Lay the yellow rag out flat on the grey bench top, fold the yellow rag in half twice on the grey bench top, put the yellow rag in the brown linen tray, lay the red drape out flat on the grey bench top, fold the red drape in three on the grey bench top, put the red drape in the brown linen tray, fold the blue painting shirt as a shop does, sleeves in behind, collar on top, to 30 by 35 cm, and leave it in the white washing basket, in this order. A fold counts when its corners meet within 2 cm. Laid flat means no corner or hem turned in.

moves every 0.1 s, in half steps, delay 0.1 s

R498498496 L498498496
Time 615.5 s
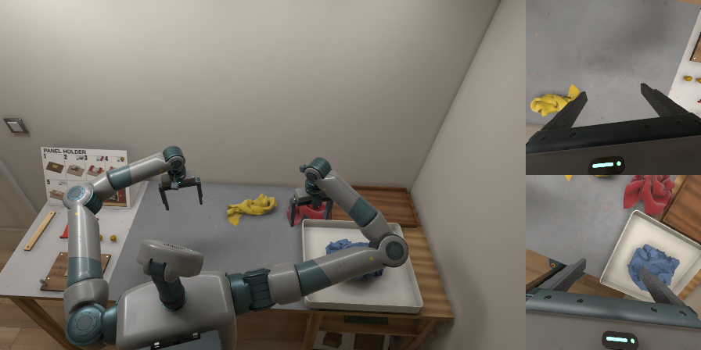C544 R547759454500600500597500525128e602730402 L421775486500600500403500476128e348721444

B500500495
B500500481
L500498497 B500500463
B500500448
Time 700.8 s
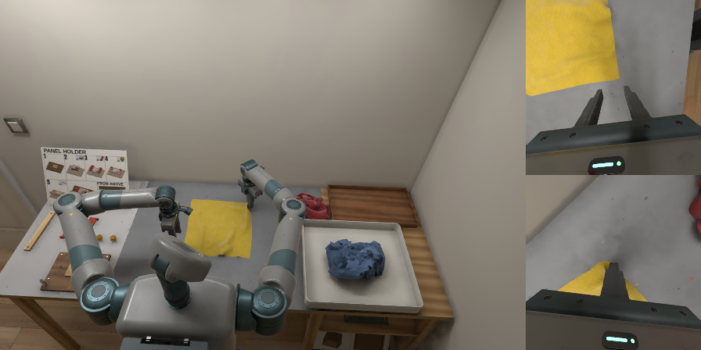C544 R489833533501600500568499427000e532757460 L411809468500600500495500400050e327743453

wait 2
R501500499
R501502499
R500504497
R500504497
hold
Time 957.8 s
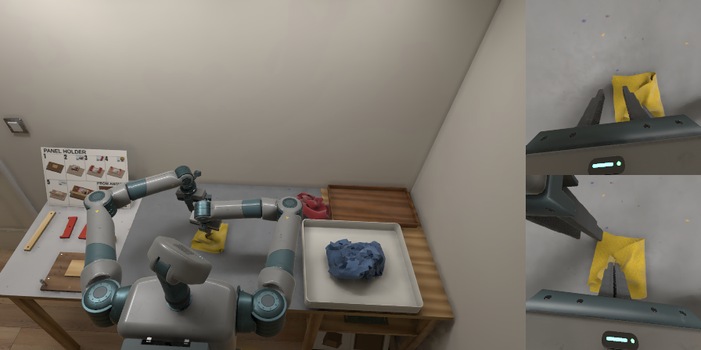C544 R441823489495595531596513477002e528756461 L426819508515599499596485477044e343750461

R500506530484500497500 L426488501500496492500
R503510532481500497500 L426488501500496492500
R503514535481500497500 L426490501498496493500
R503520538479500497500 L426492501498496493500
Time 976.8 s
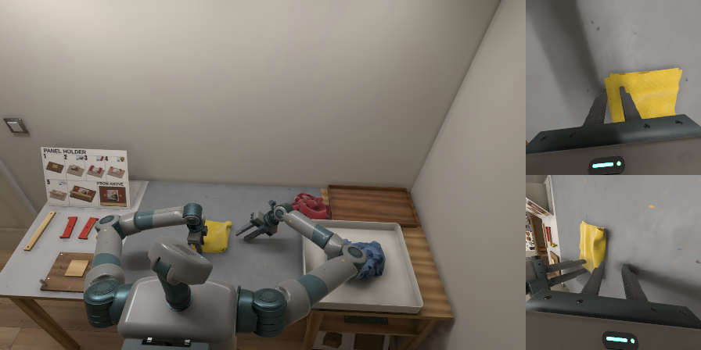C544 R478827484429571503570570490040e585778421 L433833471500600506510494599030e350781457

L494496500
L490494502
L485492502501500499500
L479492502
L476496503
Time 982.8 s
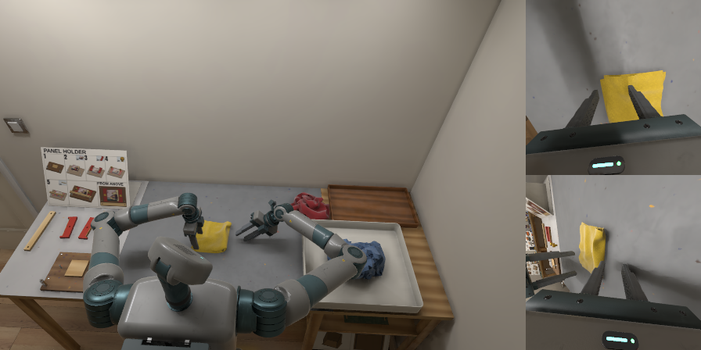C544 R478827483429571503570570490040e585778421 L434822476506600502509497600099e349776458

L575476536493498480500
L578480533495498482500e547498513
L579488532498500482500
L582496526499500483500
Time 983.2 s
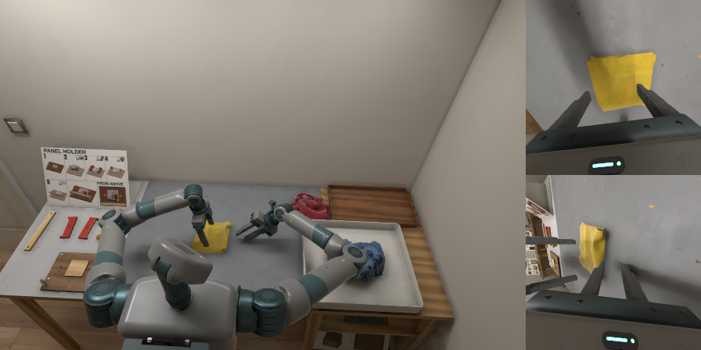C544 R478827483429571503570570490040e585778421 L445819481515599499508500600110e355776460

L582502520501500484500
L569502517501500487500
L550502510
L529500504
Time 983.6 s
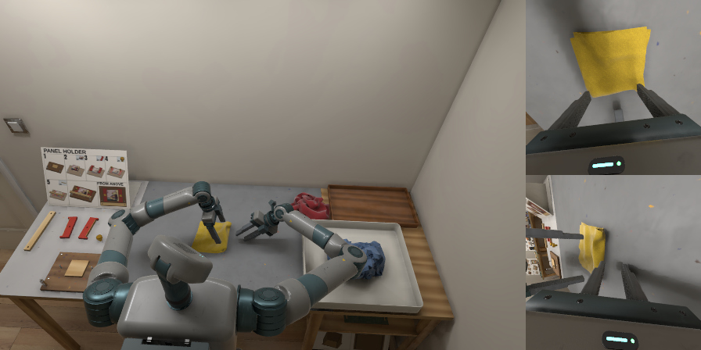C544 R479827483429571503570570489040e585777420 L458820485523597498508500600110e365777462

hold
hold
hold
hold
L500502500502502504494
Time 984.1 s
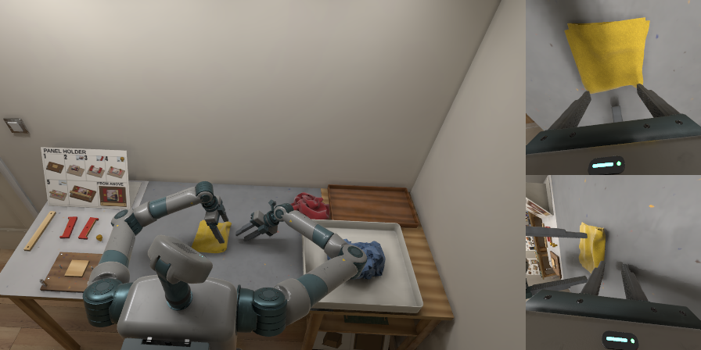C544 R478827483429571503570570490040e585777420 L460820485524597498508500600110e366777462

L500506500502506510500
L501514501502510518500
L502522504504514525500
L503530503504514528500
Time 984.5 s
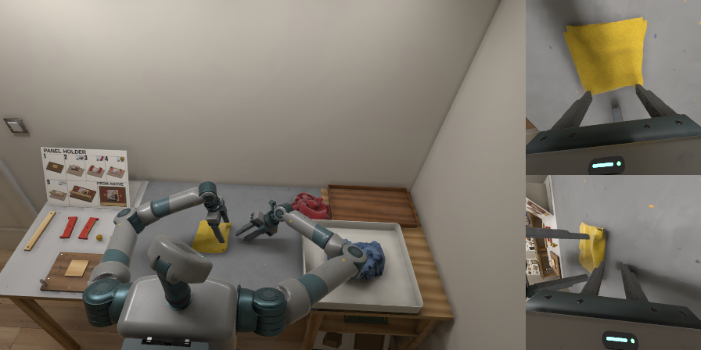C544 R478827483429571503570570490040e585777420 L460822486516599498513499599104e371776464

L501534501504512525500
L500536500502508521500
L496536499502504515500
L497530497
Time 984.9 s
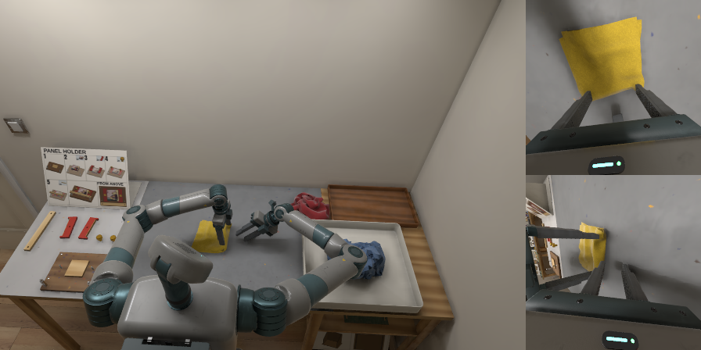C544 R479827483429571503570570490040e585777420 L461827486503600499518500598104e377774465

L497522497502500504500
hold
hold
hold
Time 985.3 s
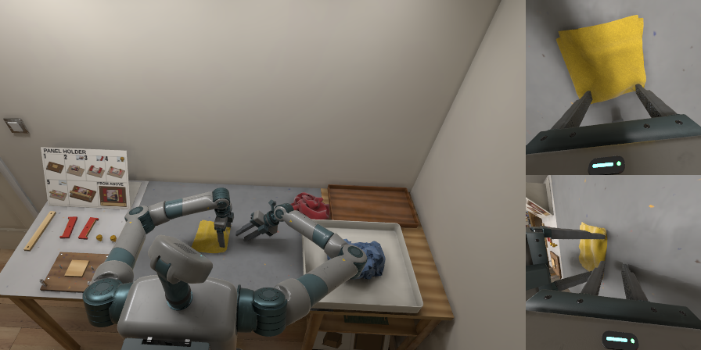C544 R478827483429571503570570490040e585777420 L461831486501600500518500598104e379776465

hold
L498500496500498500500
L498500496500496500500
L499498499500492500500
L499498499500490500500
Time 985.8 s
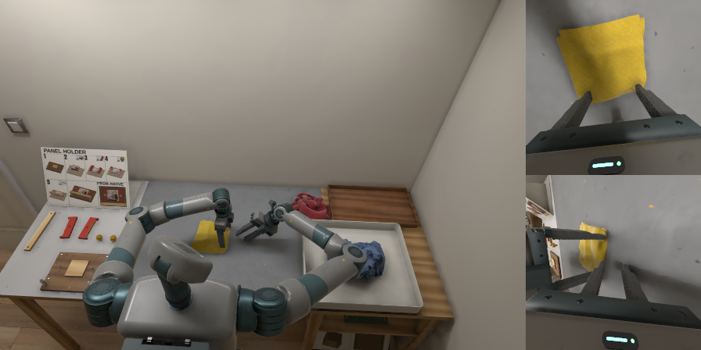C544 R478827483429571503570570490040e585777420 L461831486500600500517500599104e379776465

L499498499500488500500
L499498499500488500500
L499498499500488500500
L497498500500488500500
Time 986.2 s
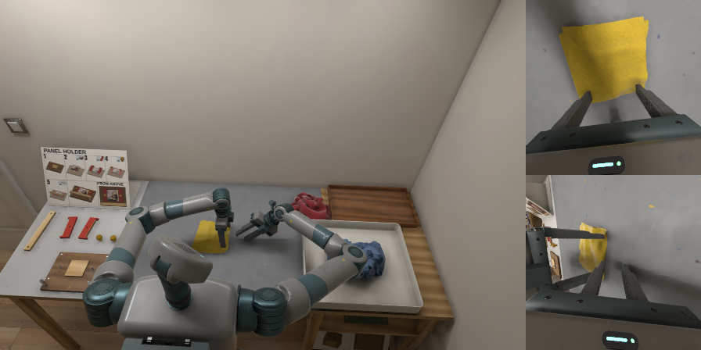C544 R478827483429571503570570490040e585777420 L461831486500600500510500600104e379776465

L496498499500488500500
L497498500500488500500
L497498500500490500500
L499498499500492500500
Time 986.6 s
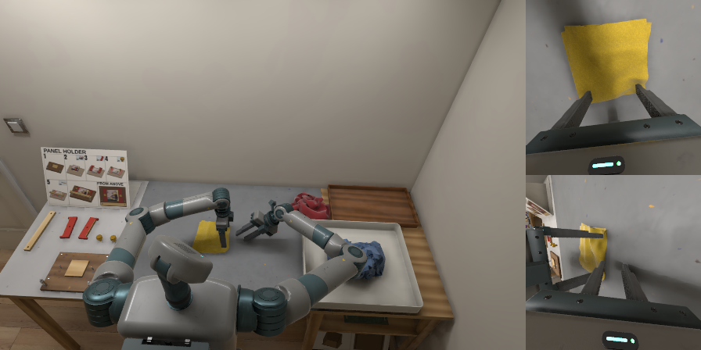C544 R478827483429571503570570490040e585777420 L461831486500600500503500600104e379777465

hold
hold
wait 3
L499498499501500496500
L501498499500500492500
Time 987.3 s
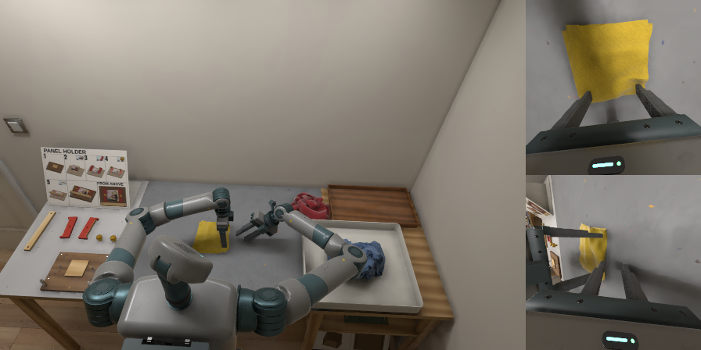C544 R478827483429571503570570490040e585777420 L461831486500600500501500600104e379777464

L503498497499502483500
L506498497500504476500
L506500497499504472500
L507500498500504470500
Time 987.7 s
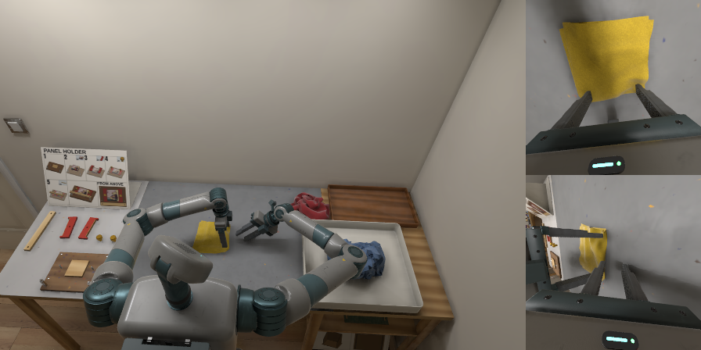C544 R478827483429571503570570490040e585777420 L462831486510600500503500600104e374780463

L507498498500502476500
L506498497501502482500
hold
hold
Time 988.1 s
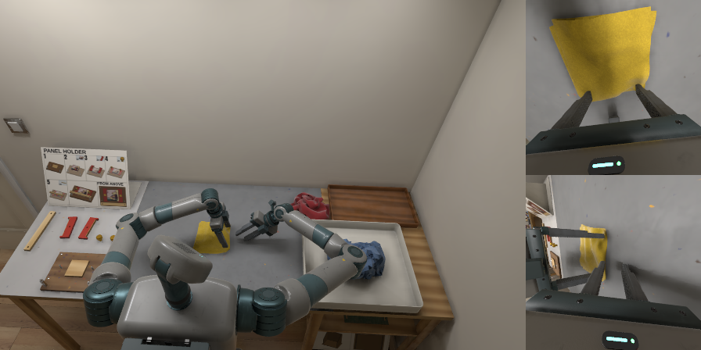C544 R478827483429571503570570490040e585777420 L463831486522597499504500600104e368783461

hold
hold
L499500499
L499504499
L499506499
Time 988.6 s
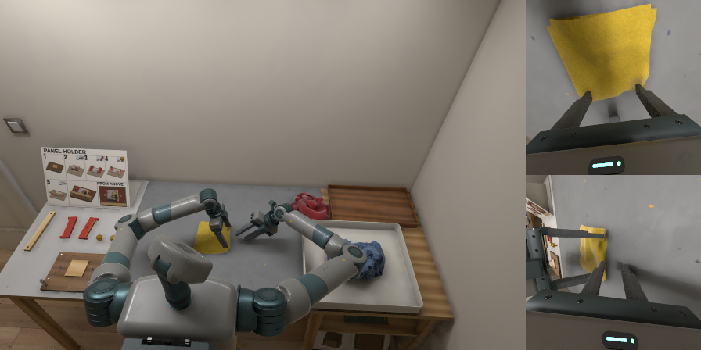C544 R478827483429571503570570490040e585777420 L463831486524597499505500600104e368783460

L500508497
L501508499
hold
hold
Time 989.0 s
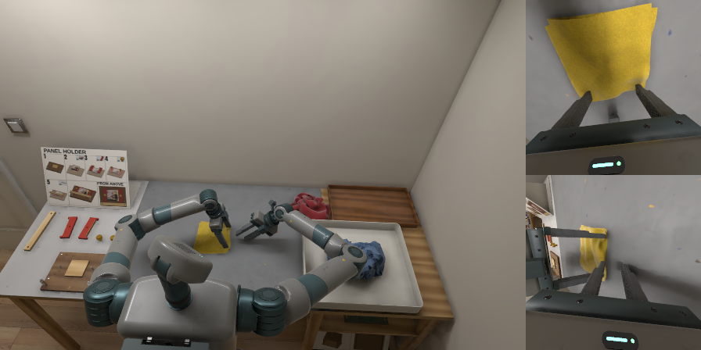C544 R478827483429571503570570490040e585777420 L463832486524597499504500600104e368784460

L500504497
hold
hold
L500504497499500499490
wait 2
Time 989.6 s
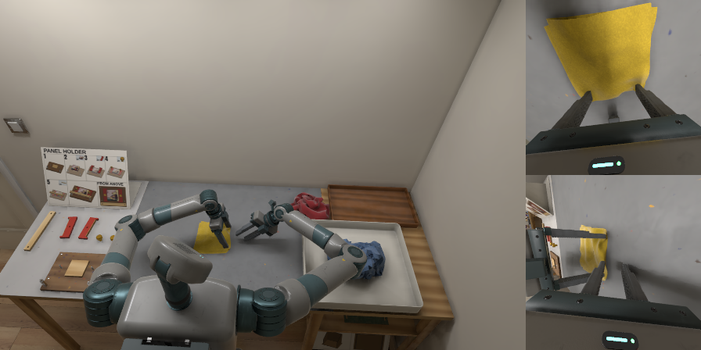C544 R478827483429571503570570490040e585777420 L463832486524597500504499600094e368784460

hold
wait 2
L500506497499500501490
hold
hold
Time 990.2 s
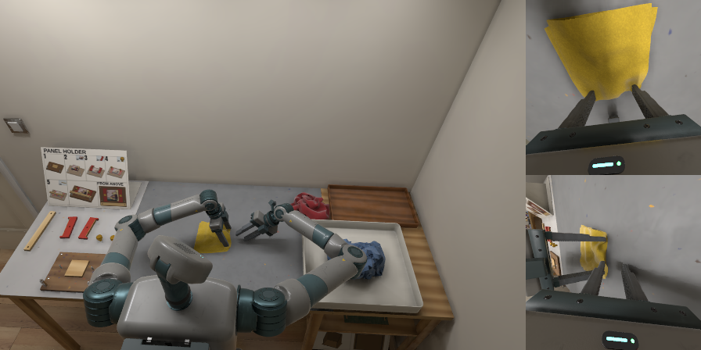C544 R478827483429571503570570490040e585777420 L463832486523597500504499600085e368784460

L497504497499500499497
hold
L498506496
hold
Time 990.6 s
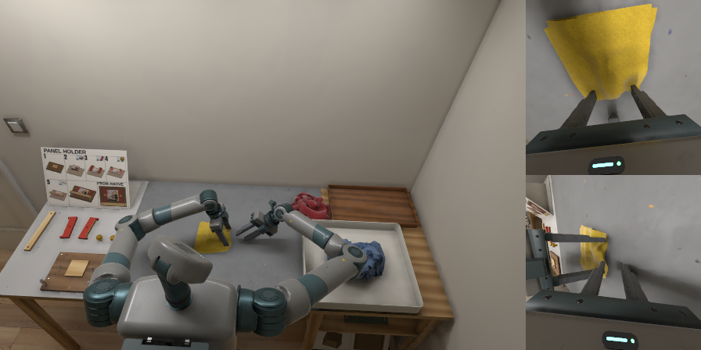C544 R478827483429571503570570490040e585777420 L463832486524597500504499600082e368784460

hold
L497506497499500501490
L497506497499500501490
L497504497499500501496
hold
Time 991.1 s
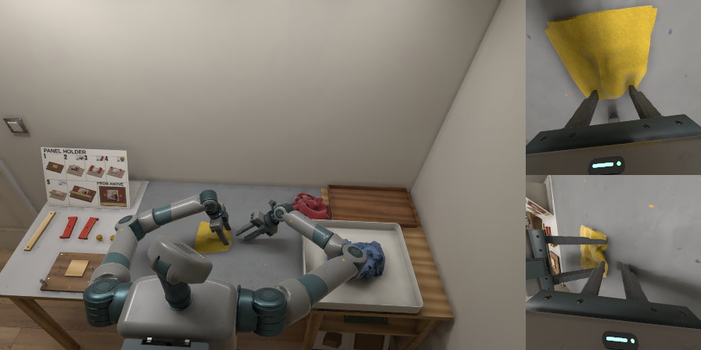C544 R478827483429571503570570490040e585777420 L463832486524597500504499600069e368784460

L498506496
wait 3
L497506497499500499513
hold
hold
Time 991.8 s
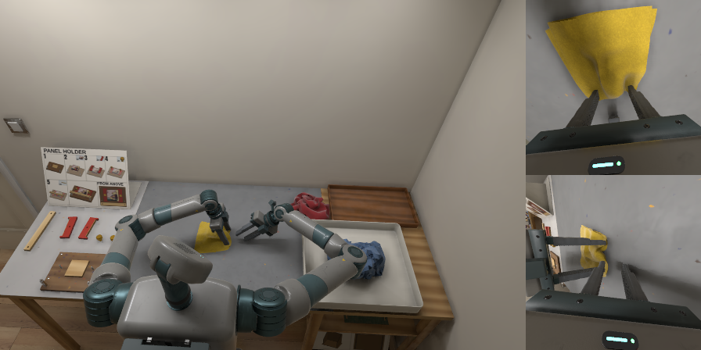C544 R478827483429571503570570490040e585777420 L463832486524597500504499600069e368784460

hold
hold
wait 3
L499506499499500501513
hold
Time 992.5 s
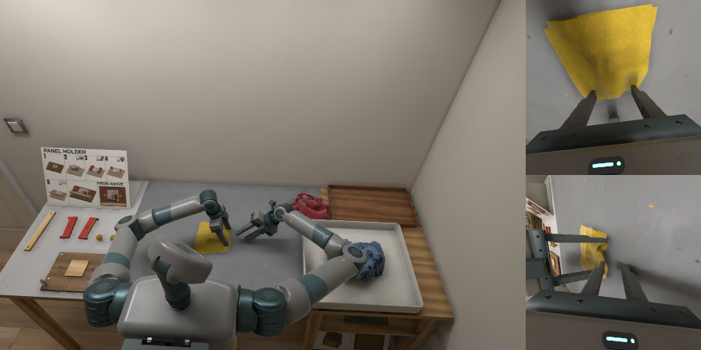C544 R478827483429571503570570490040e585777420 L463832486524597500504499600083e368784460

L497504497
hold
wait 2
L499504499500500500513
hold
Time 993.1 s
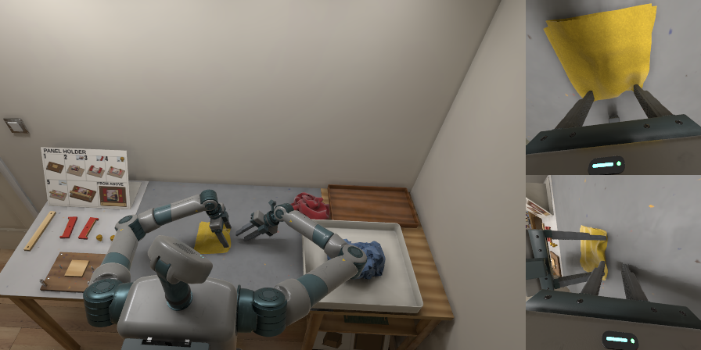C544 R478827483429571503570570490040e585777421 L463832486524597499505499600095e368784460

hold
hold
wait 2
R497490497500500497500 L497494497499500501500
R497480497500500494500 L494480497500502503500
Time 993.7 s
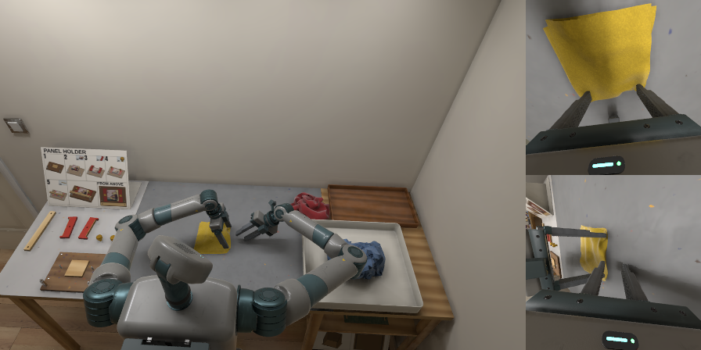C544 R478827483429571503570570490040e585777421 L463832486524597500505499600107e368784460

R497464497499502489500 L487458496500508506500
R499452499502504483500 L479440497503516508500
R497446494500508479500 L466436496505526510500
R497446492499514477500 L455442497506532508500
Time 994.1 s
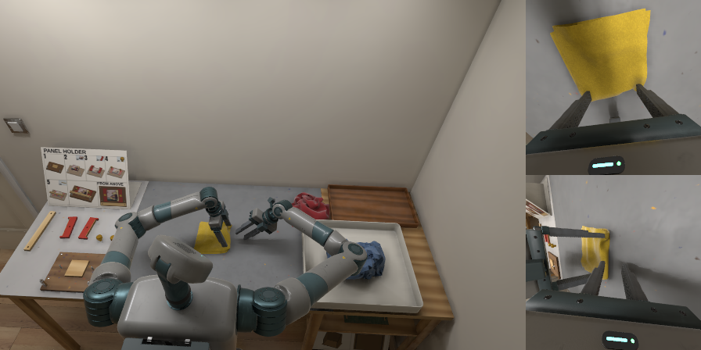C544 R478823483433574503574567489040e585774422 L462828486521598499508499600108e369781462

R494454486496520478500 L447454495506538508500
R494464483495524479500 L442462496507540507500
R493472480495528482500 L443470494506540505500
R495476482495530485500 L443478491507540504500
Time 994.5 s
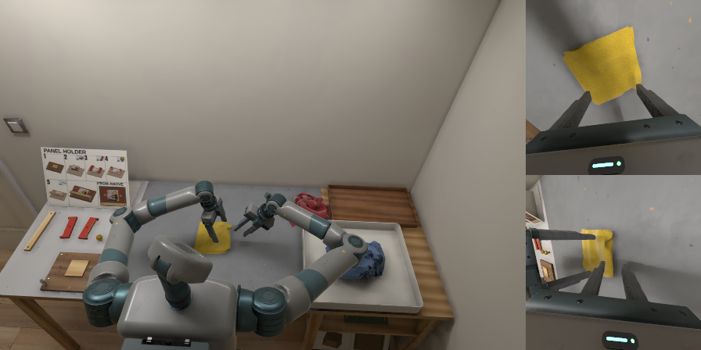C544 R478815481445583509580556479040e584765427 L453819486516599499530496595108e362773463

R495482479496530486500 L441484490506540503500
R493486480497530489500 L441486490506542503500
R492490479498532490500 L441492490504542501500
R492492479498532493500 L444496493504540501500
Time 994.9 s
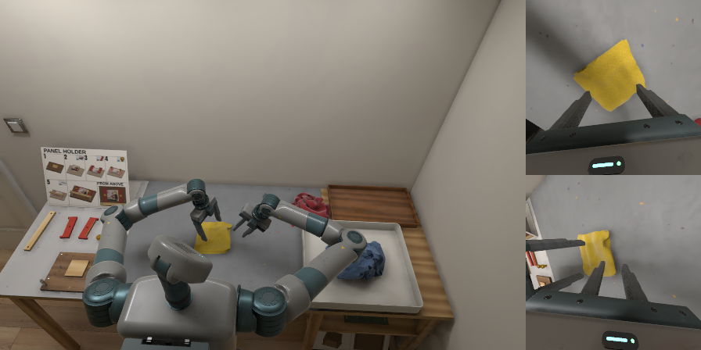C544 R477812479452587515580550466040e583763429 L445816485514599499549494587108e356771462

R493494480500526494500 L454500494504532501500
R494496486500518497500 L466498493503524500500
R497498492500510497500 L480498495503514500500
L490498496
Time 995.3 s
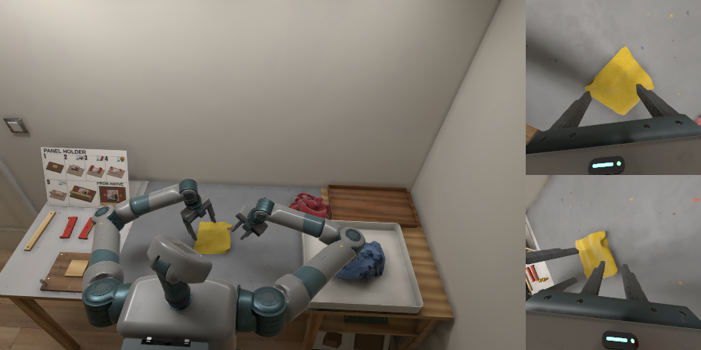C544 R476812476458588522575547453040e582762430 L437816484514599499566492575108e349770460

hold
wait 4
R497500497
hold
hold
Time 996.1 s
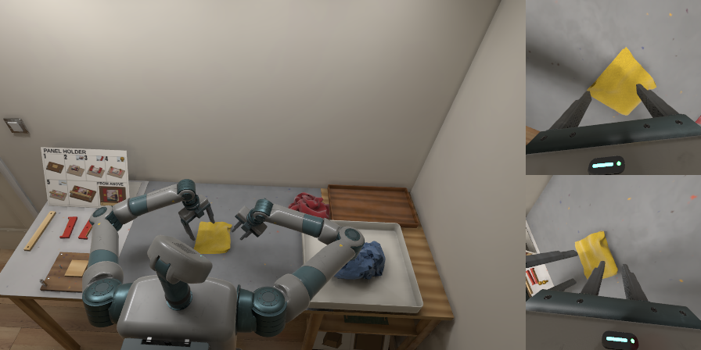C544 R476812476459589522574546452040e582763431 L436816484514599499567491574108e348770460

hold
R497498497
L497498497 B500499500
R494498497 L494498497 B500498500
R491498498 L490498499 B500496500
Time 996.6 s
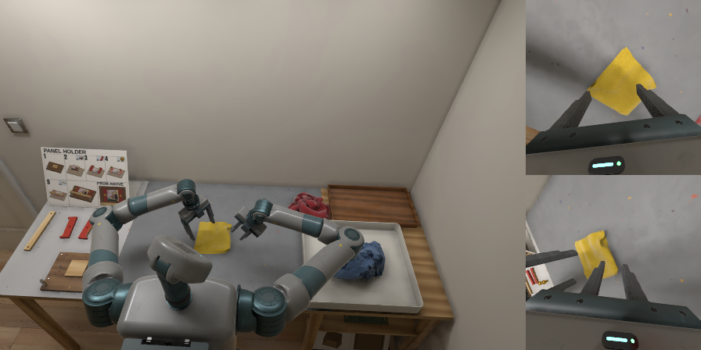C544 R476812476459589522574546452040e582763431 L436816484514599499567491574108e348770460

R486498498 L487498499 B500494500
R482498499 L483498498 B500493500
R479498500 L480498498 B500492500
R473498500e480498519 L474498498 B500490500
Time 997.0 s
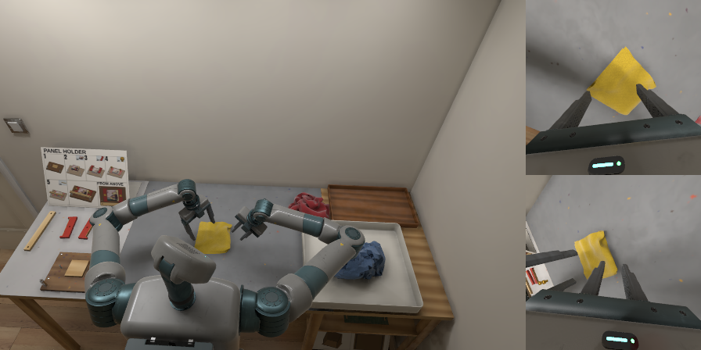C544 R476812476459589522574546452040e583763432 L437816483514599499567491574108e349769459

R470498500 L470498500 B500489500
R469498499 L467498500 B500488500
R466498499 L465500500 B500486500
R462498500 L462500500 B500485500
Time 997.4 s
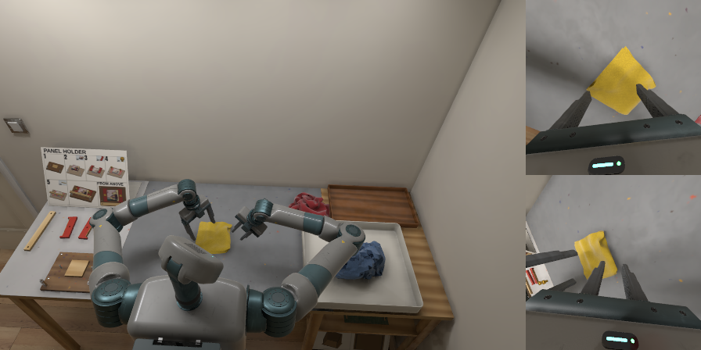C544 R476812476459589522574546452040e584763436 L437816483514599499567491574108e350769456

R460498502 L460498499 B500485500
R457498499 L459498501 B500485500
R455498499 L455498499 B500484500
R455498499 L455498499 B500483500
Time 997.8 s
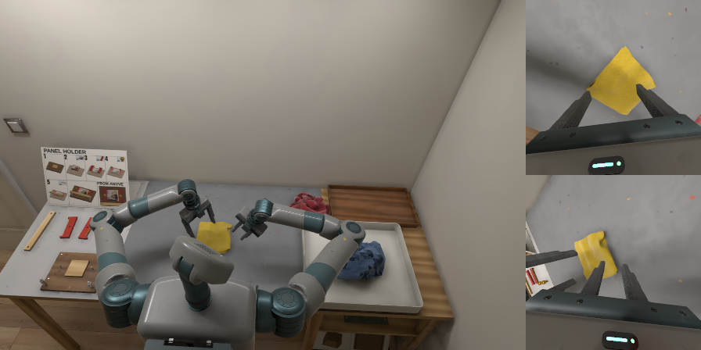C544 R476812476459589522574546452040e585764440 L437816484514599499567491574108e351769453

R456498501 L455498499 B500483500
R456498501 L456498501 B500483500
R455498499 L456498501 B500484500
R455498499 L456498501 B500484501
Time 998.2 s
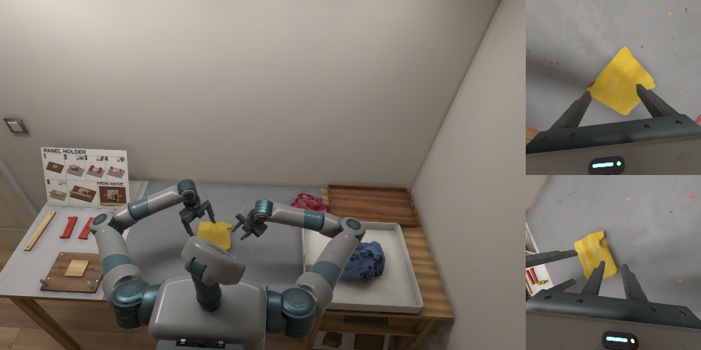C544 R476812476459589522574546452040e586764444 L437816484514599499567491574108e352768449

R457498499 L456498501 B500484501
R459498501 L457498499 B500485500
R462498500 L462498500 B500486500
R463498499 L463498499 B500486500
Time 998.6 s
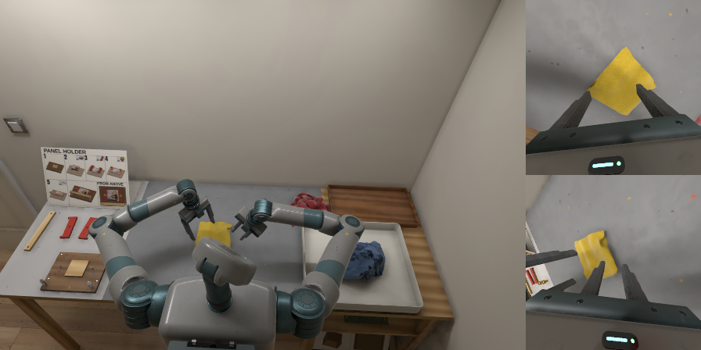C544 R476812476459589522574546452040e586765447 L436816484514599499567491574108e353768445

R466498499 L466498499 B500487500
R469498499 L469498499 B500489500
R472498499 L473498500 B500490500
R474498498 L474500498 B500491500
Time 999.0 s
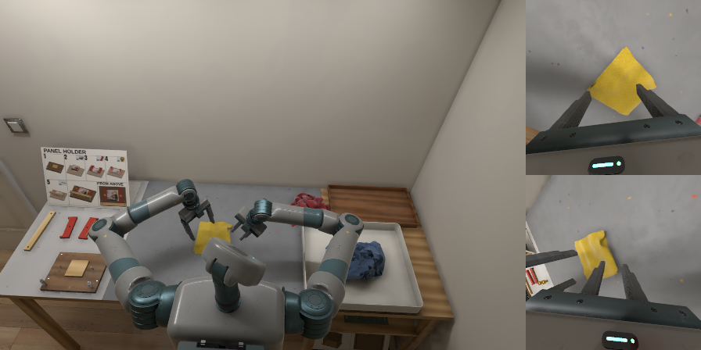C544 R476812476459589522574546452040e586766450 L436816483514599499567491574108e355767442

R479498500 L480498498 B500493500
R484498499 L484498499 B500495500
R487498499 L487498499 B500496500
hold
